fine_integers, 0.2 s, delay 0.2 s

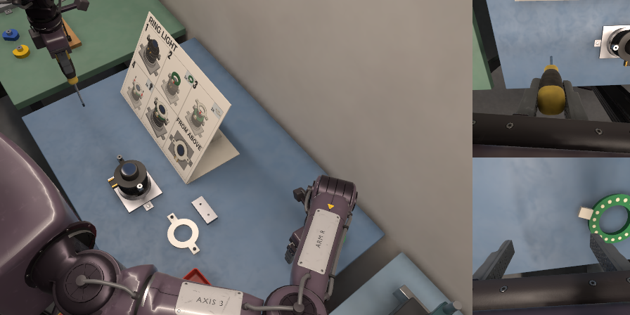R 485 -411 947, -2 1 -100, 95 -31 -2, 102. L 384 308 1182, 0 0 -100, -35 -94 0, 28. Base. Camera 73 -474 1937, 43 32 -85, 64 -77 4
48534,-41141,94678,-25301,-18342,143,10236,38396,30796,118169,30896,-5655,5,2842,0,0,0

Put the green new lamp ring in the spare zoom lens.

55120,-43378,92906,-24295,-19879,71,10236,38404,30797,118128,30878,-5653,10,0,-5,-12,2
